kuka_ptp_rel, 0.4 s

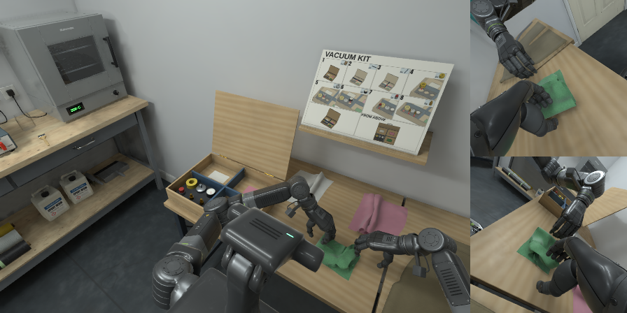R joints 84 45 -67 80 116 -76 -61, 545 -175 66, 0 14 -99, 0 99 14, 57, tips 15 11 124, 21 83 125, 4 83 125, -13 83 121, -27 85 109. L joints 80 20 -61 80 90 -78 -37, 538 3 54, -1 0 -100, -1 100 0, 31, tips 15 -23 124, 21 -70 125, 4 -70 126, -13 -71 122, -27 -72 109. Torso joints 187. Base. Camera -95 -133 903, 62 50 -60, 59 -81 -6

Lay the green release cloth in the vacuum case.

L: PTP_REL {A1 -1.56, A2 -0.24, A3 0.55, A4 -0.98, A5 0.59, A6 1.16, A7 -2.52}
L: GRIP(31.7)
